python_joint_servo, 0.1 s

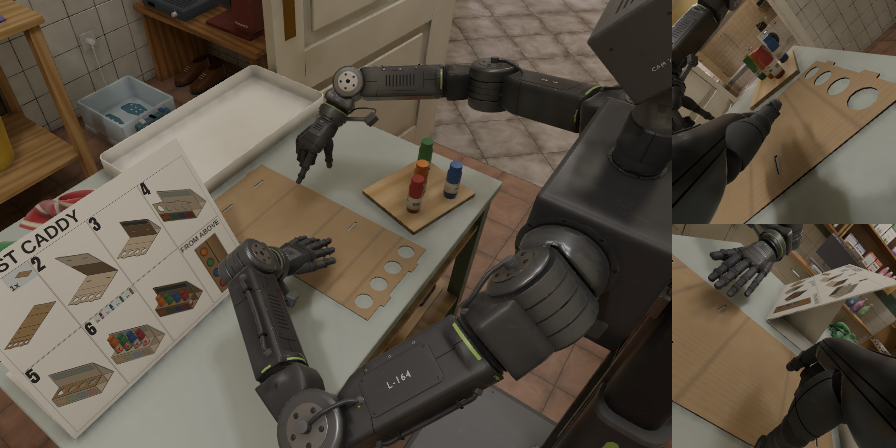R joints 74 23 -80 55 119 -60 -67, 618 -51 75, 1 17 -98, 9 98 17, 60, tips 13 -11 103, 13 88 104, 5 37 63, -9 34 56, -18 32 50. L joints 36 48 -43 96 98 -70 -64, 468 165 25, 0 -18 -98, -1 98 -18, 23, tips 46 -87 62, 22 -117 86, 4 -130 85, -14 -118 86, -34 -103 71. Torso joints 705. Base. Camera 49 641 838, 41 -56 -72, -80 -60 1
right.servo_j([1.295, 0.406, -1.404, 0.963, 2.075, -1.041, -1.173])
right.gripper.move(0.060)
right.move_thumb(0.013, -0.011, 0.103)
right.move_index(0.013, 0.088, 0.104)
right.move_middle(0.005, 0.037, 0.063)
right.move_ring(-0.009, 0.034, 0.056)
right.move_little(-0.018, 0.032, 0.050)
left.servo_j([0.626, 0.836, -0.753, 1.669, 1.717, -1.216, -1.108])
left.gripper.move(0.023)
left.move_thumb(0.046, -0.087, 0.062)
left.move_index(0.022, -0.117, 0.086)
left.move_middle(0.004, -0.130, 0.085)
left.move_ring(-0.014, -0.118, 0.086)
left.move_little(-0.034, -0.103, 0.071)
torso.move(0.705)
base.move(0.000, 0.000, 0.000)

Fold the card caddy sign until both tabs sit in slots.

right.servo_j([1.294, 0.405, -1.403, 0.961, 2.075, -1.042, -1.175])
right.move_thumb(0.013, -0.010, 0.103)
right.move_ring(-0.009, 0.033, 0.056)
left.servo_j([0.626, 0.834, -0.754, 1.667, 1.717, -1.216, -1.110])
left.gripper.move(0.024)
left.move_middle(0.004, -0.131, 0.083)
left.move_ring(-0.014, -0.117, 0.086)
left.move_little(-0.033, -0.104, 0.071)
